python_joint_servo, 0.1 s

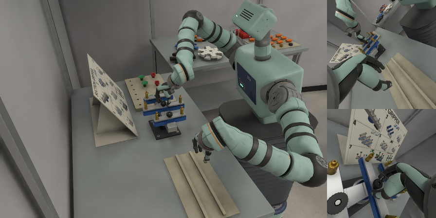R joints 141 24 -111 89 137 -103 164, 508 6 125, 0 0 -100, 63 -78 0, 35, tips 13 15 105, 18 63 105, 4 63 106. L joints 39 82 -1 99 157 -115 -14, 442 356 139, 0 0 -100, -13 99 0, 36, tips 13 -15 104, 18 -64 105, 3 -63 105. Torso joints 179. Base. Camera 656 911 750, -13 -80 -58, -98 18 -3
right.servo_j([2.453, 0.420, -1.946, 1.552, 2.391, -1.798, 2.867])
right.gripper.move(0.035)
right.move_thumb(0.013, 0.015, 0.105)
right.move_index(0.018, 0.063, 0.105)
right.move_middle(0.004, 0.063, 0.106)
left.servo_j([0.680, 1.432, -0.013, 1.735, 2.746, -2.006, -0.247])
left.gripper.move(0.036)
left.move_thumb(0.013, -0.015, 0.104)
left.move_index(0.018, -0.064, 0.105)
left.move_middle(0.003, -0.063, 0.105)
torso.move(0.179)
base.move(0.000, 0.000, 0.000)

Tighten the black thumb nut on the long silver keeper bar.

right.servo_j([2.443, 0.449, -1.924, 1.592, 2.331, -1.777, 2.822])
right.gripper.move(0.033)
right.move_thumb(0.013, 0.016, 0.105)
right.move_middle(0.004, 0.062, 0.106)
